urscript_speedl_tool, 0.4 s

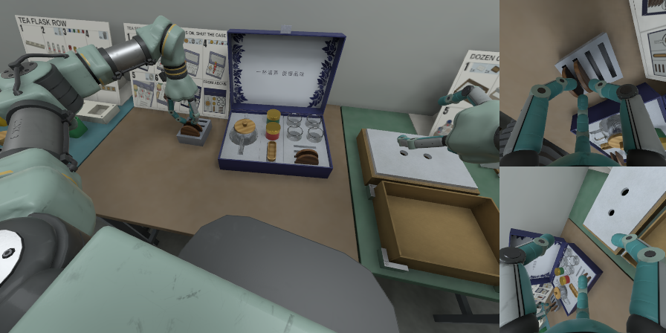R 376 273 301, 16 63 76, -16 78 -61, 95, tips 0 -56 147, 49 28 147, -48 28 147. L -205 431 534, -1 100 -4, 21 4 98, 22, tips 0 19 146, 17 -10 147, -17 -9 147. Base. Head 22 52. Camera 521, 0 79 61, 100 0 0

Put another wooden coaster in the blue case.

speedl(in_tool([0.000, 0.000, 0.000, 0.00, 0.00, 0.00]), a=5) # right
rq_move(83) # right
set_thumb([0.000, 0.000, 0.000]) # right
set_index([0.000, 0.000, 0.000]) # right
set_middle([0.000, 0.000, 0.000]) # right
speedl(in_tool([0.000, 0.001, 0.020, 0.00, 0.00, 0.00]), a=5) # left
rq_move(215) # left
set_thumb([0.000, 0.000, 0.000]) # left
set_index([0.000, 0.000, 0.000]) # left
set_middle([0.000, 0.000, 0.000]) # left
set_base([0.000, 0.000, 0.000])
set_head([0.00, 0.00])
